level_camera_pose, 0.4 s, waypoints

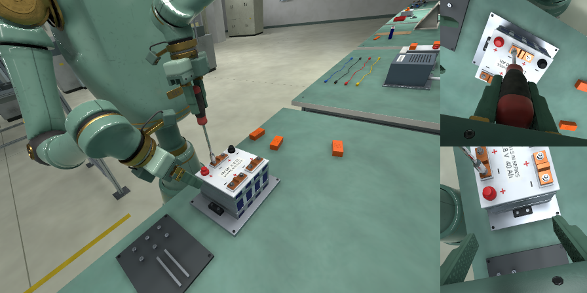R -137 305 346, 34 86 37, 73 0 -68, 94. L -85 194 477, 6 100 -6, 47 2 88, 29. Base. Camera 504, -9 57 82, 99 15 0
R466576337534586537573500432094 L479549369506600494547502588029 B500500500

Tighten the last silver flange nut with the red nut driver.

R466576337535586537574499433094 L479549370505600495464507593020
